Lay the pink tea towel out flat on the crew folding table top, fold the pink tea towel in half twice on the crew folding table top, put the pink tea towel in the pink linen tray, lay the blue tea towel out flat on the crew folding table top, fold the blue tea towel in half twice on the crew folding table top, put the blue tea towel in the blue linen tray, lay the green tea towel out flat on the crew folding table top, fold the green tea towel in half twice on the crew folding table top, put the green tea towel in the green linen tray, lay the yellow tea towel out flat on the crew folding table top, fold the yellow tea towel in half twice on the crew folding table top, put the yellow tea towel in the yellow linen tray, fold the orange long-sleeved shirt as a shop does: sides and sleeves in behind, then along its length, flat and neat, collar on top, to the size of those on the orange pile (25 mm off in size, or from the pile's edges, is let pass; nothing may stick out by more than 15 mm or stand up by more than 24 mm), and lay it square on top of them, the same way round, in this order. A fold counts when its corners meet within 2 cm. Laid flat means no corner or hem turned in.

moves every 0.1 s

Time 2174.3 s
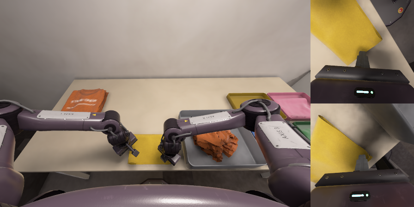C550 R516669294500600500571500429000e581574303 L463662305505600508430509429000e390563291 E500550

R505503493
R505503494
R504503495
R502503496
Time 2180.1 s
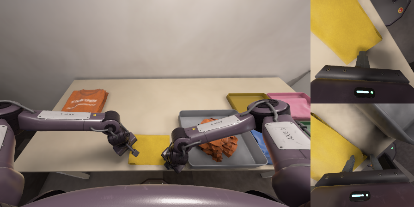C550 R518672288493599507569510428047e586573301 L463663305505600508430509429000e390563292 E500550

hold
hold
hold
hold
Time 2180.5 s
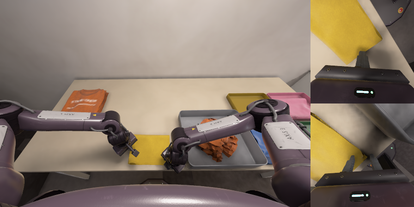C550 R518672288494600507569509428042e586573301 L463663305505600508430509429000e390563292 E500550

R497503501
R498503500501500501492
R497503501
R497503501500500500494
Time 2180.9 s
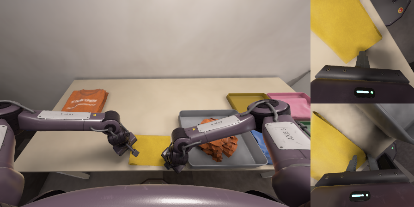C550 R518672289493599508569511429033e586573301 L463663305505600508430509429000e390563292 E500550

R496503502
R497503501500500500493
R497503502
R498503500499500499493
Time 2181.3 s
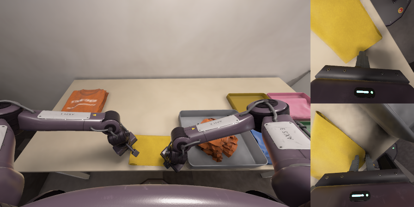C550 R517672290492599508569511429020e586573301 L463663305505600508430509429000e390563292 E500550

R497503501
R497503500500500499494
R497503501
R498504500
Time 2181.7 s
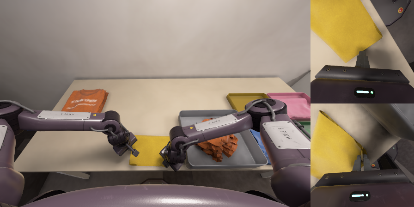C550 R516672290493599508569511429007e585573302 L463663305505600508430509429000e390563292 E500550

R498504501
R498504501
R497504502
hold
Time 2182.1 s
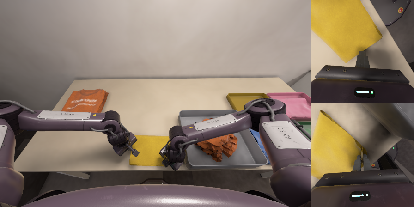C550 R515672291493599508569511429006e584573302 L463663305505600508430509429000e390563292 E500550

R498504501500500500495
hold
hold
hold
hold
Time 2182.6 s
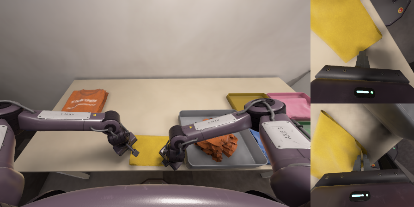C550 R515672291493599508569511429006e584573302 L463663305505600508430509429000e390563292 E500550

hold
hold
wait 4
R499502500
R500500500
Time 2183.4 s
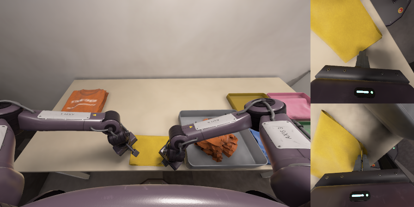C550 R515671292492599508569511429004e584573302 L463663305505600508430509429000e390563292 E500550

R500499499499500500518e508493499
R500498497e509493499 Le509498509
R501498496e511495496
R503498495e513495494
